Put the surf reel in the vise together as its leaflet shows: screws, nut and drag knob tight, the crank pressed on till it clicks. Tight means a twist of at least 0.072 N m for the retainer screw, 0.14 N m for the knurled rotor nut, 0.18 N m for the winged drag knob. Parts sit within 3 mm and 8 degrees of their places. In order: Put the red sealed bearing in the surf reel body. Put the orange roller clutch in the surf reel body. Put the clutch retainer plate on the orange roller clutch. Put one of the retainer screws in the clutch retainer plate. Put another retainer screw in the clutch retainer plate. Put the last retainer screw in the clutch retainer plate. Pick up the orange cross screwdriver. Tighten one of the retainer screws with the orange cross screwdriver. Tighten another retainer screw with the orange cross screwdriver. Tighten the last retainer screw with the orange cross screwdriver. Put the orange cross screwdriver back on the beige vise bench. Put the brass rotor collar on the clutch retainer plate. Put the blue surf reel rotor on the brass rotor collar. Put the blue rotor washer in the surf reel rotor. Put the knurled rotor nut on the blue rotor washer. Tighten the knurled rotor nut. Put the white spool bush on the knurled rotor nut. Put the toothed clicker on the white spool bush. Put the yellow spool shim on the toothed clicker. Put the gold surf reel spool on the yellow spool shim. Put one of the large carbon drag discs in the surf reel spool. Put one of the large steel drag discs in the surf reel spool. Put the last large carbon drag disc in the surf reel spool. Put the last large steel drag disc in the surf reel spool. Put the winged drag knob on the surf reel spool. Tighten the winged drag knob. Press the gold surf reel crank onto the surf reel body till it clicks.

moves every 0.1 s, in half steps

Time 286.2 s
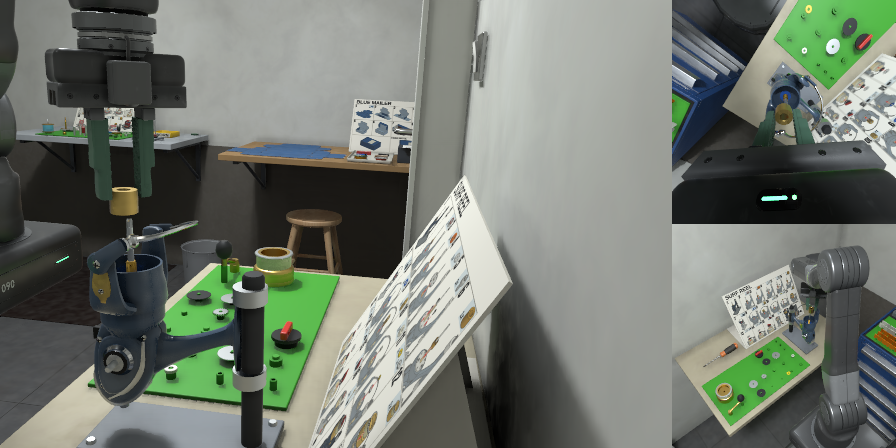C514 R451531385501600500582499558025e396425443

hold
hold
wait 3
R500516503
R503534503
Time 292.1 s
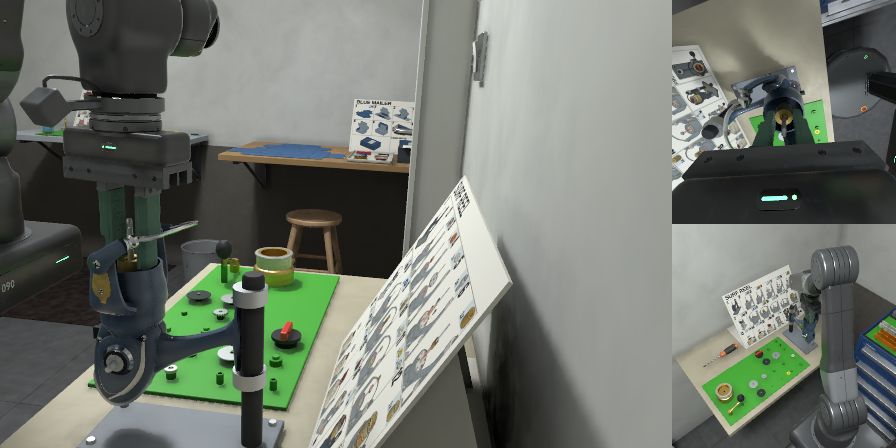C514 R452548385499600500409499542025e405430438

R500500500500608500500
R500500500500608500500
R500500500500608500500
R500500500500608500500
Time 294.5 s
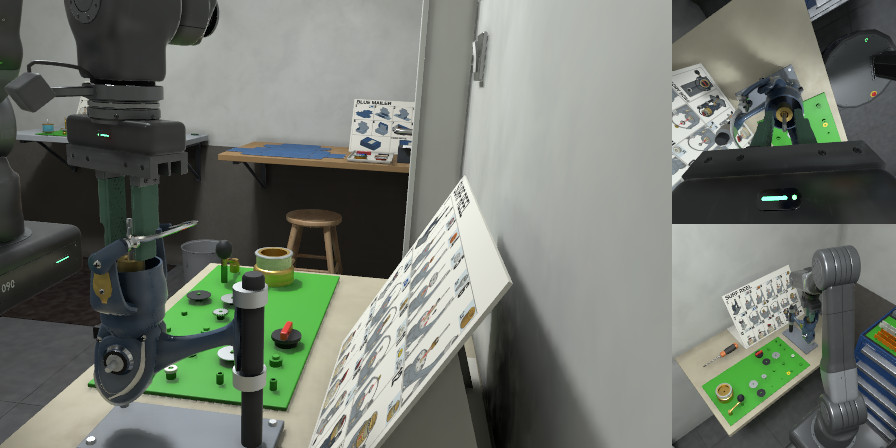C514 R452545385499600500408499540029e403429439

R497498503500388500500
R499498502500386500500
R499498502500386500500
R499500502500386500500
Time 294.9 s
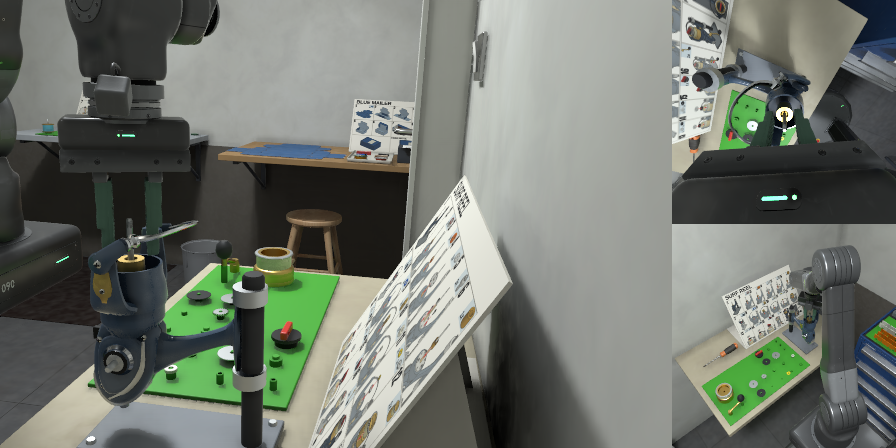C514 R452545385500600500410499457029e403429439

R499500502500386500500
R499498502500386500500
R497498503500386500500
R496498502500386500500
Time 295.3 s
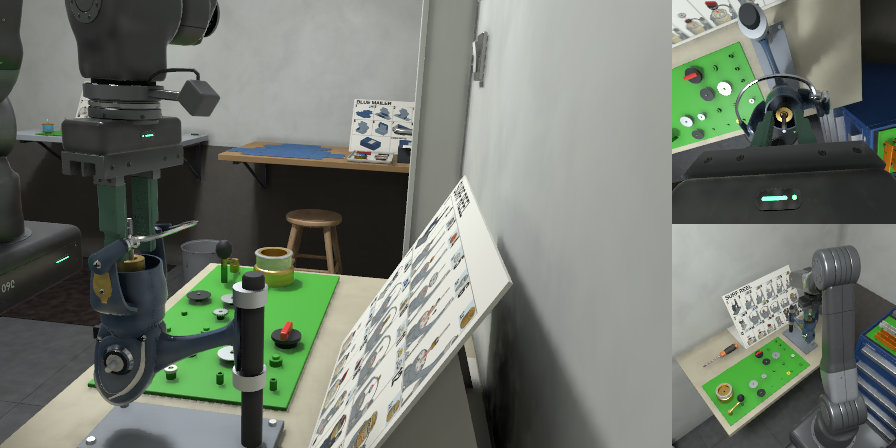C514 R452545385500600500474500404029e403429439

R497498500500388500500
R500498500500388500500
R499498502500386500500
R499498502500386500500
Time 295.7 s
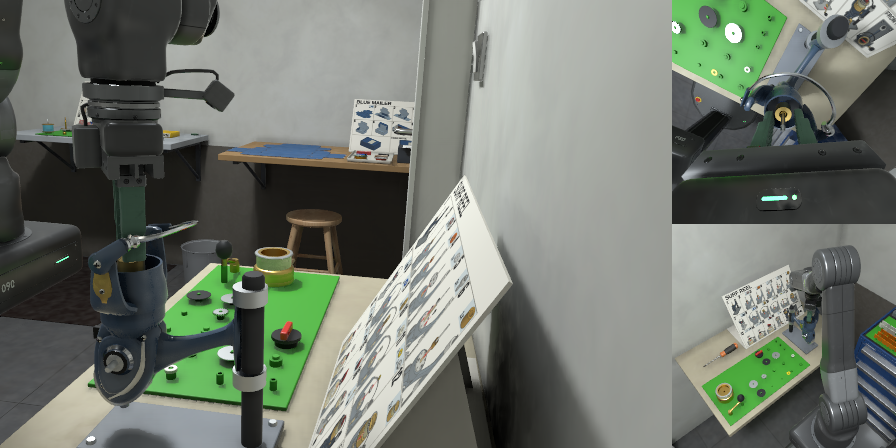C514 R452545385500600500555500417029e403429438

R499498502500386500500
R497498503500386500500
R497498503500386500500
R497498503501386498500
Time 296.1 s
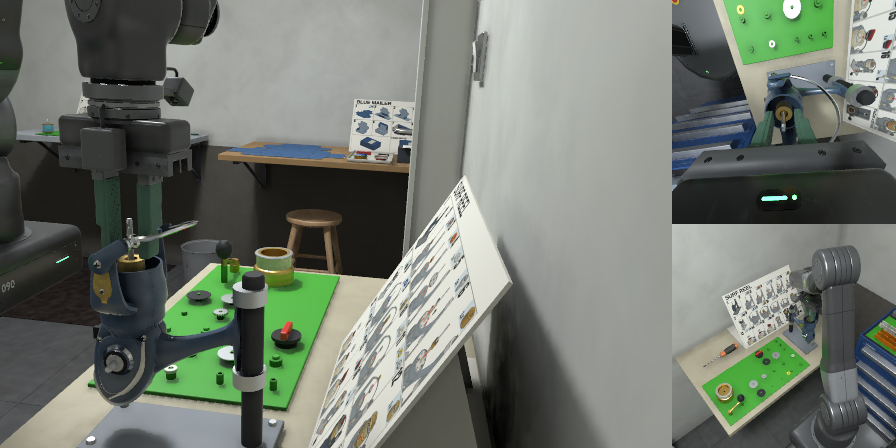C514 R452545385500600500599500487029e403429439

R499500502501386498500
R499500502498392499500
R497498503498422499500
R497498503500454500500
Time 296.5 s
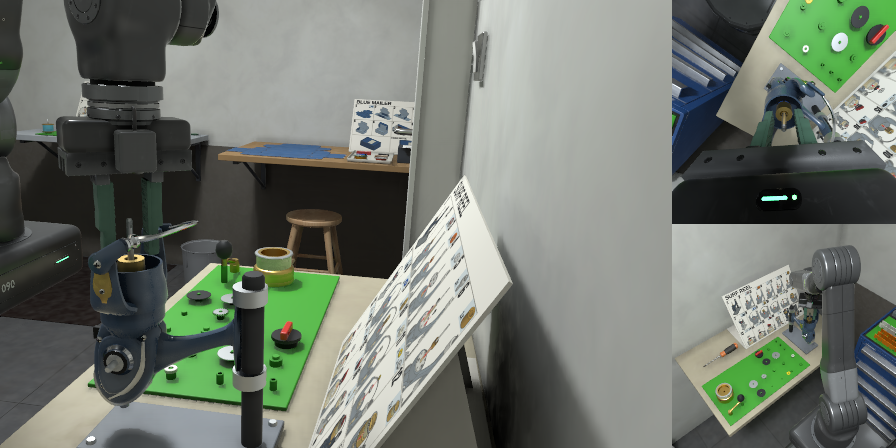C514 R452545385500600500581500558029e403429439

R499504502500478500500
R500510500
R500512500
R499512502500502500489
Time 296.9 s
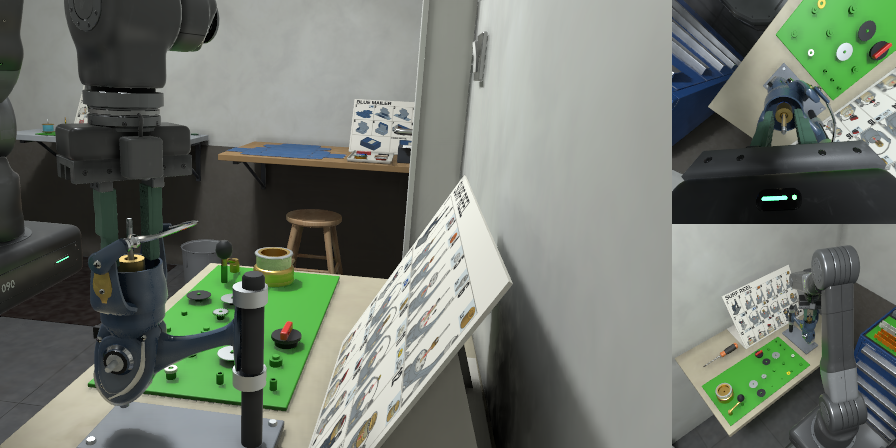C514 R452547385500600501575500566029e404429438

hold
R499502502
hold
R499500502500506500500
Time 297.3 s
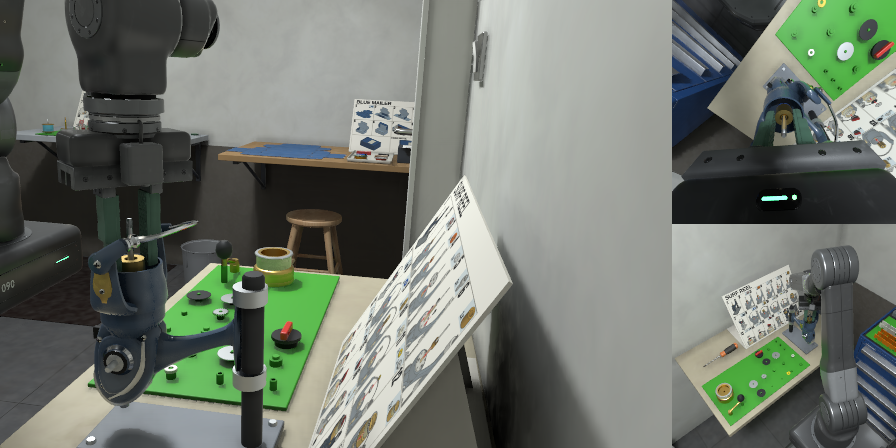C514 R452548385500600501576500566025e405430437

R499500502500546500493
R499500502500588500500
R497500503500606500504
R497498503500608500500
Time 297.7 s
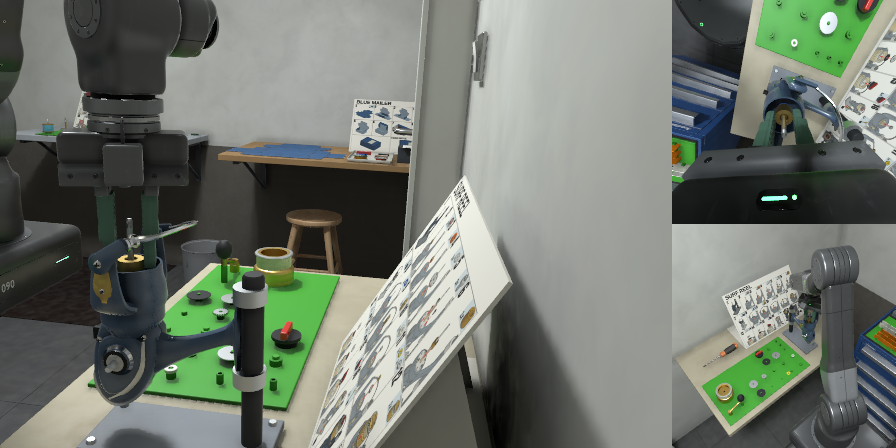C514 R452548385500600501598500517024e405430437

R499498502500610500500
R499498502500610500500
R499498502500610500500
R499498502500610500500
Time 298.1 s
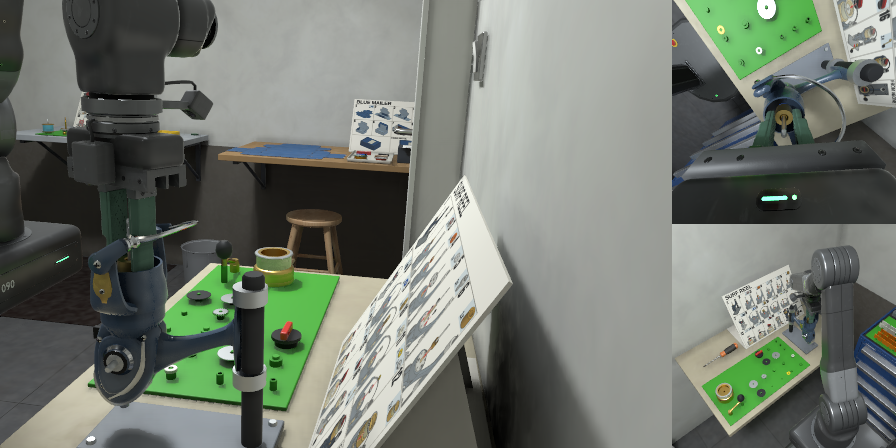C514 R452548385501600500580500439025e404430437

R500498503500610500500
R500498503500610500500
R500498503500610500500
R500498503500610500500
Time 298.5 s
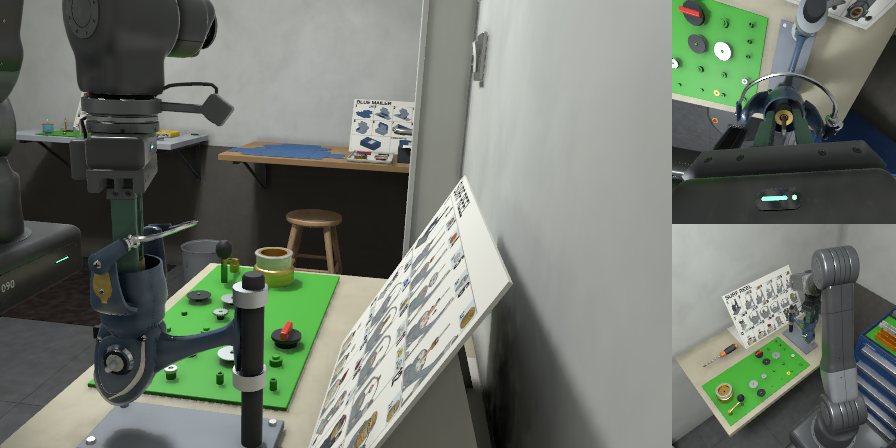C514 R452548385500600500509500400025e404430438

R500498500500610500500
R500498500500610500500
R500498500500610500500
R500496500500610500500
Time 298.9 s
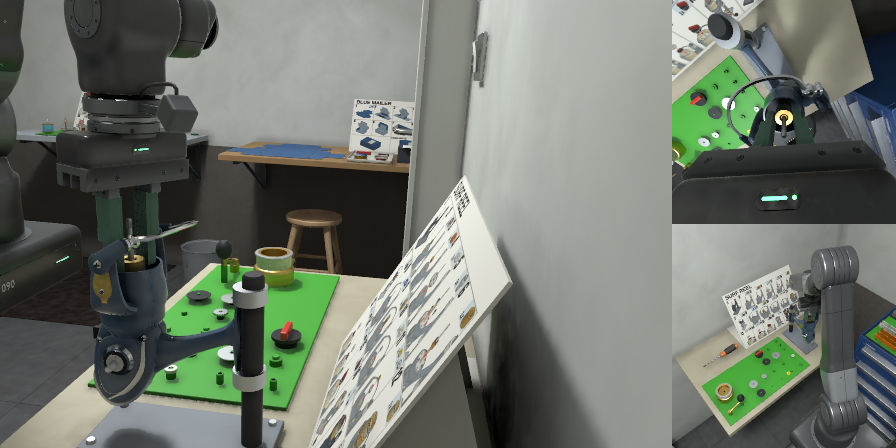C514 R452548385500600500433500426025e405430438

R500498500498610499500
R500498500498610499500
R500498500500610500500
R497498500500610500500
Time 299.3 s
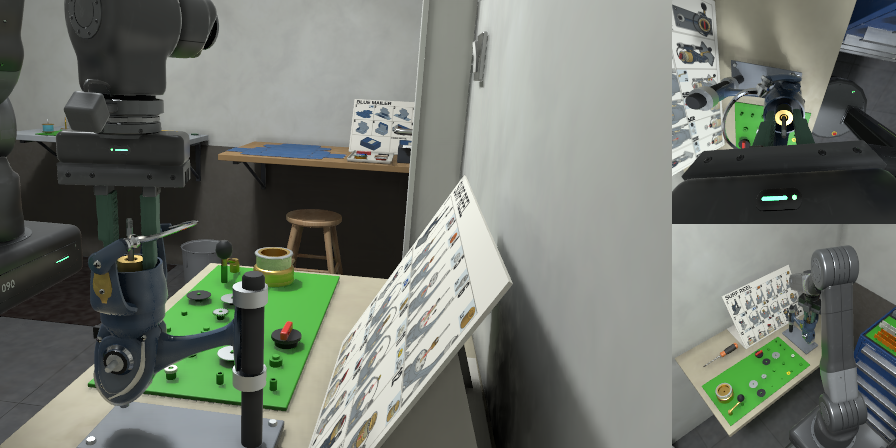C514 R452548385500600500401500489025e405430438

R497498500498610499500
R497498500500610500500
R499498502500608500500
R499498502499610502500
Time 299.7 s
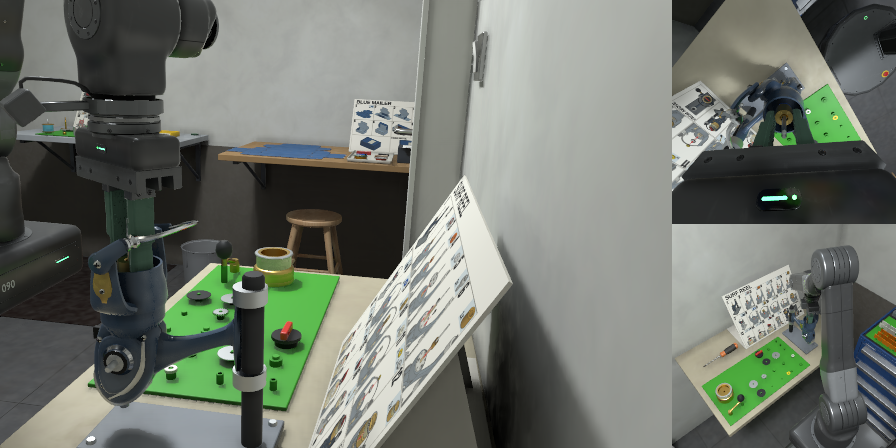C514 R452548385500600500432500573025e405430438

R499498502499610502500
R497498503500610500500
R497498503500610500500
R497496503500602500500
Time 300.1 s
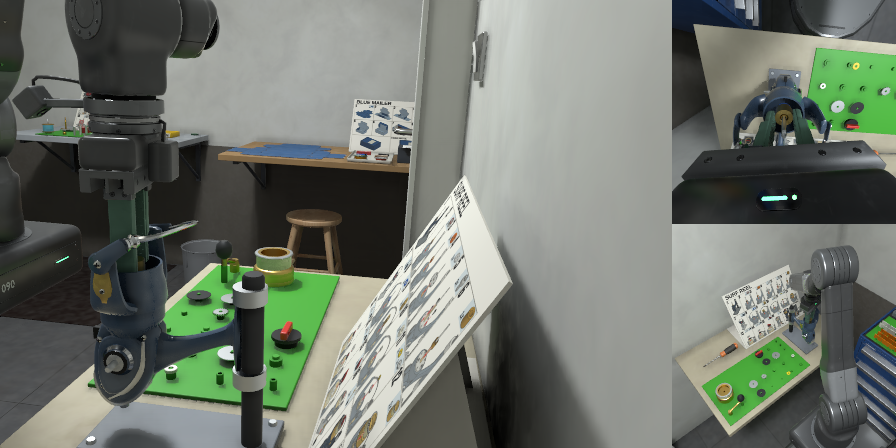C514 R452548385500600501508500600025e405430438

R497496503500564500500
hold
R497496503500504500500
hold
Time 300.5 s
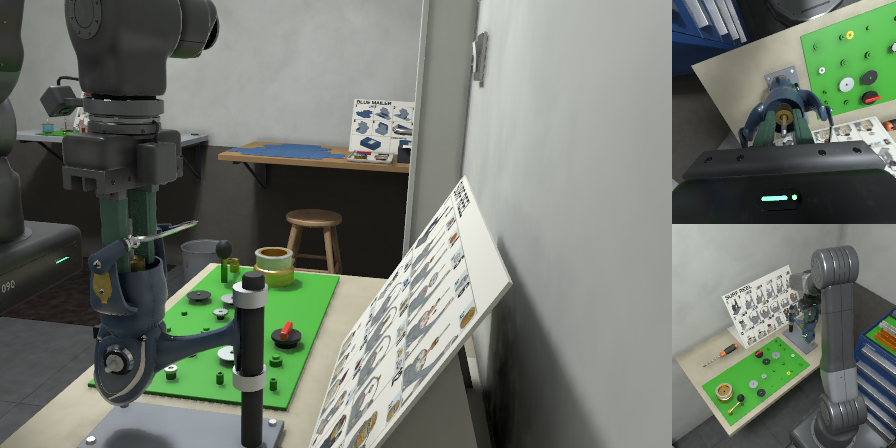C514 R452548385500600501536500593025e405430438

hold
R497496503500498500514
R497496503500498500504
hold
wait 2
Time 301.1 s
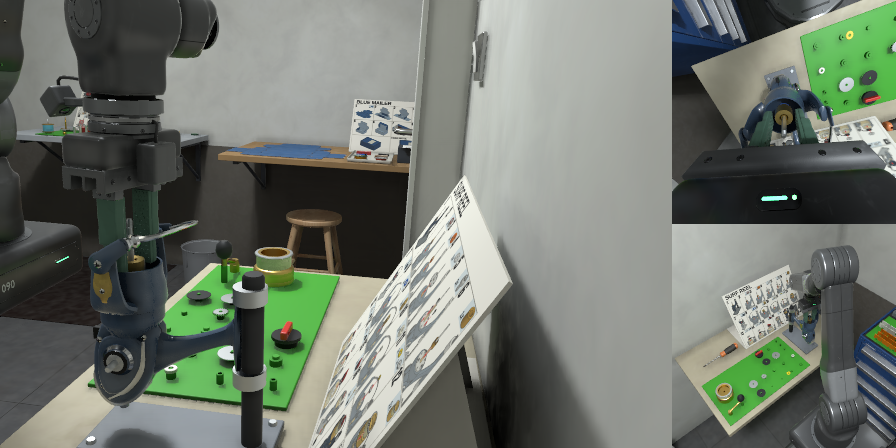C514 R452548385500600501536499593033e405430438

R497498503
R499498502
R499490502
R497482500
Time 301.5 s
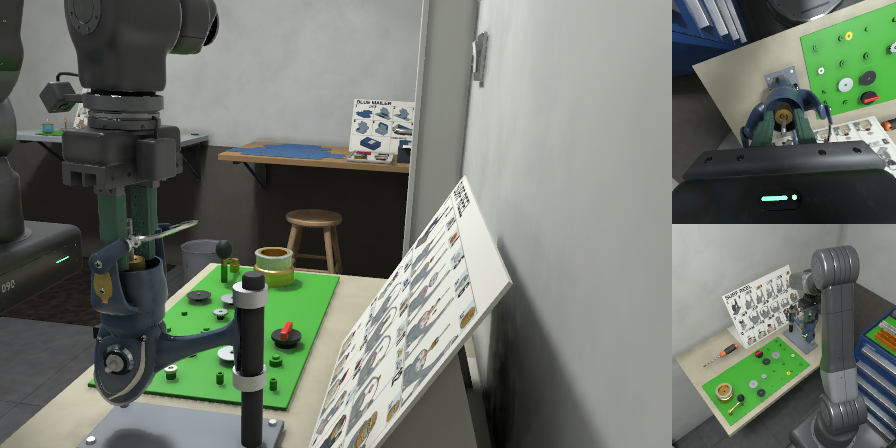C514 R452547385500600501535499594029e404429438

R497484500500488500500
R499490502500472500500
R500494503500438500500
R500496503498404499500
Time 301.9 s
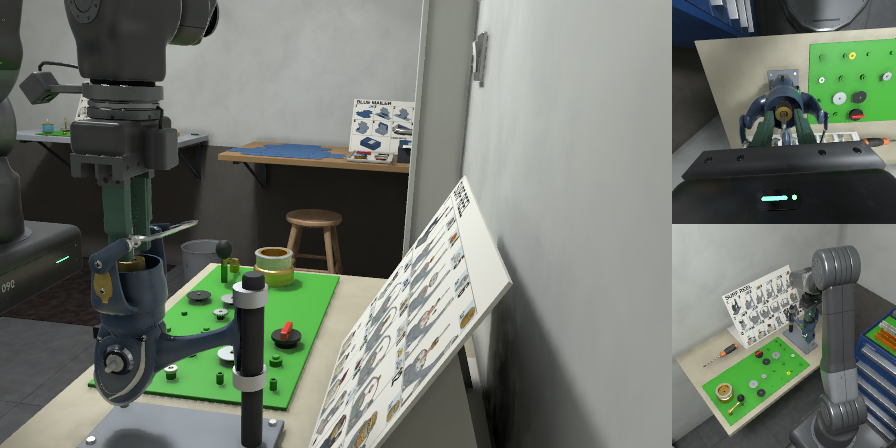C514 R452545385499600501502499600029e403429439

R499498502498390499500
R497498500500386500500
R497498500500386500500
R499500502500386500500
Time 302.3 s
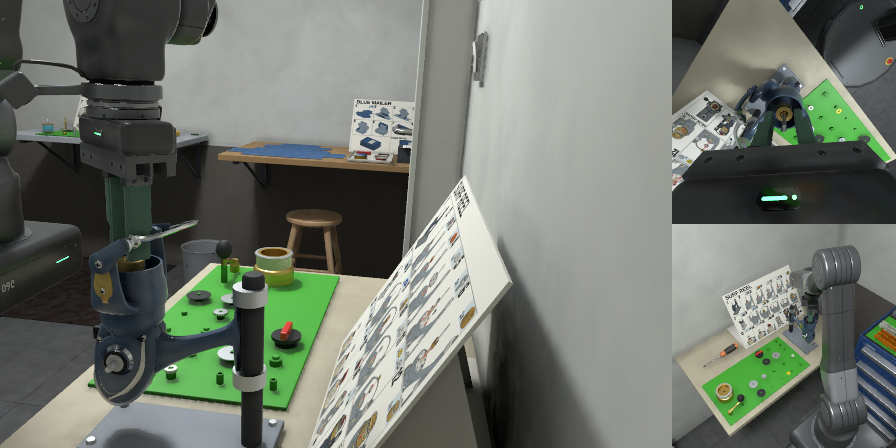C514 R452545385500600500426500567029e403429439

R497500503500386500500
R497500503500386500500
R499498502500388500500
R499498502500388500500
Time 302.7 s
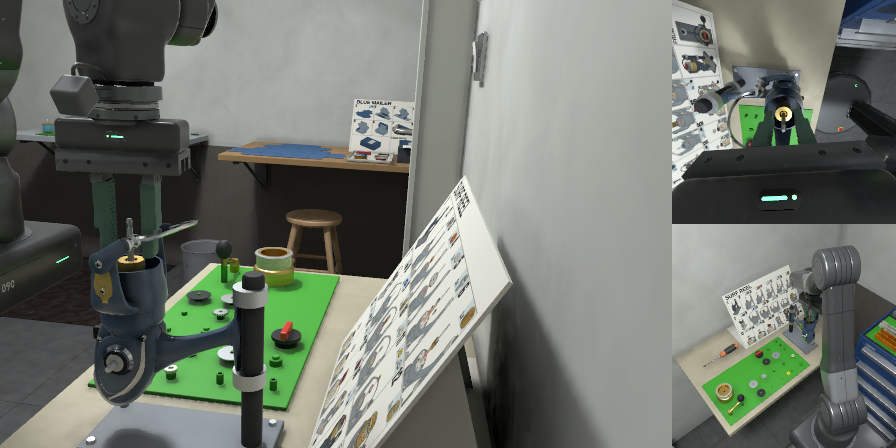C514 R452545385500600500401500488029e403429439

R499498502500386500500
R499498502500386500500
R500498503500386500500
R500498503500386500500
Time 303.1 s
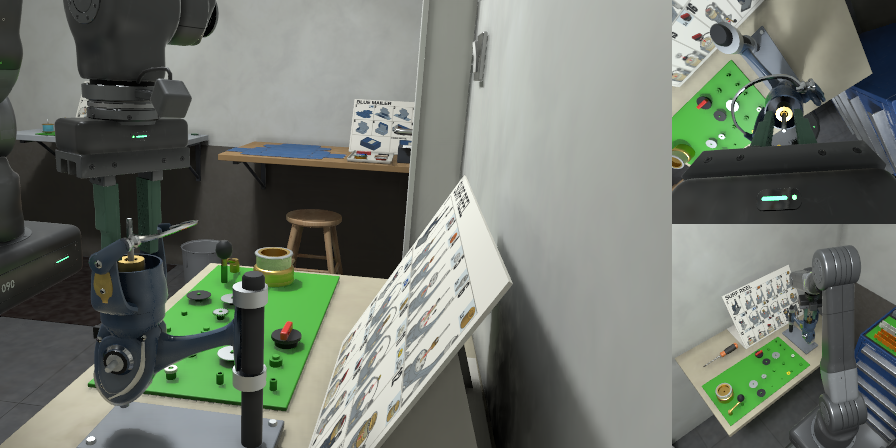C514 R452545385500600500444500417029e403429439

R499498502500386500500
R496498502500386500500
R497498503500386500500
R499498502498386499500
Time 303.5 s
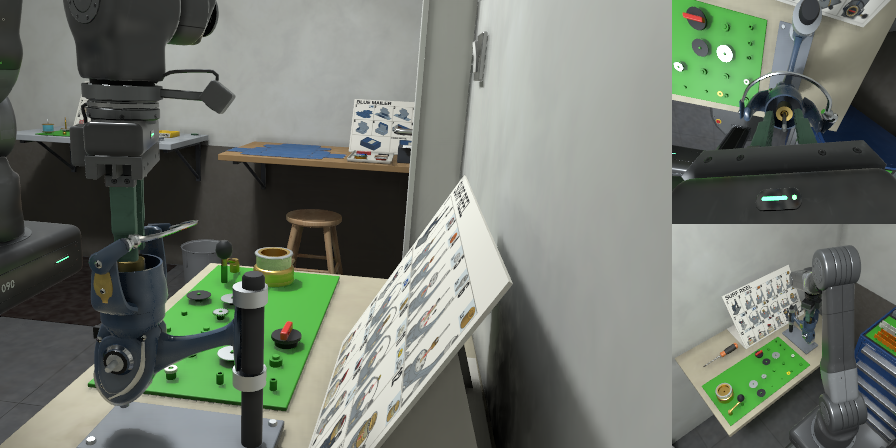C514 R452545385500600500526500404029e403429439

R499498502498386499500
R497498500500388500500
R497498500500388500500
R499498502500386500500
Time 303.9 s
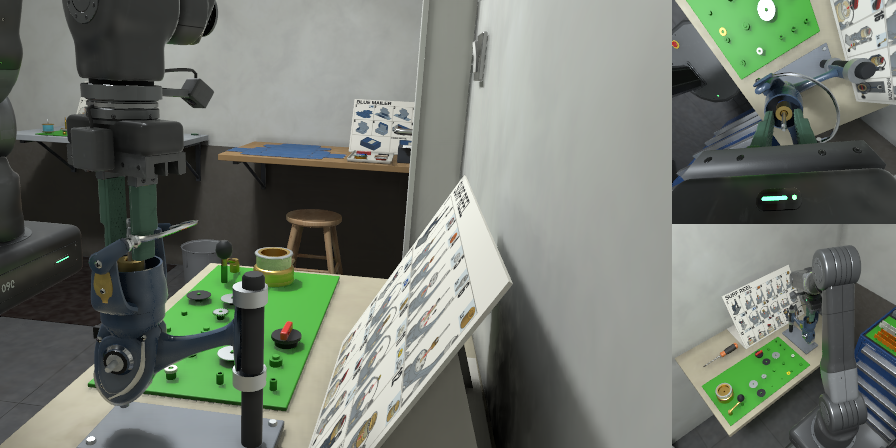C514 R452545385500600501590500456029e403429439

R497498503500386500500
R499498502500386500500
R499498502500386500500
R499498502498392499500
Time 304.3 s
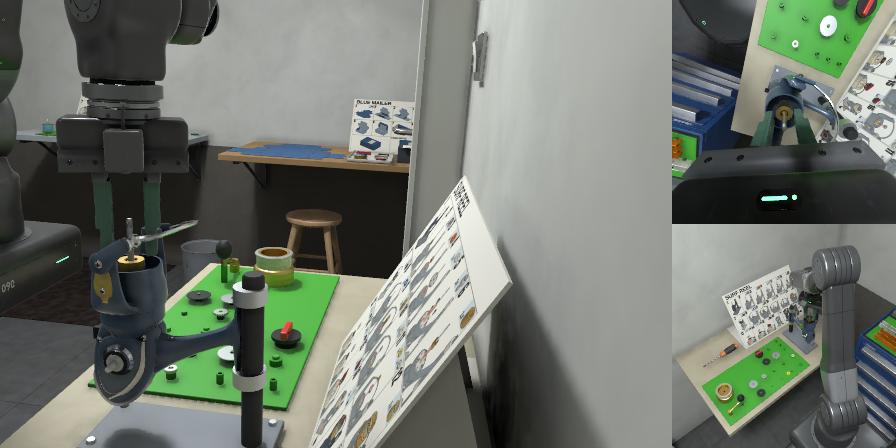C514 R452545385500600501592500539029e403429438

R499498502498420499500
R499500502500454500500
R499506502500480500500
R499510502500494500500
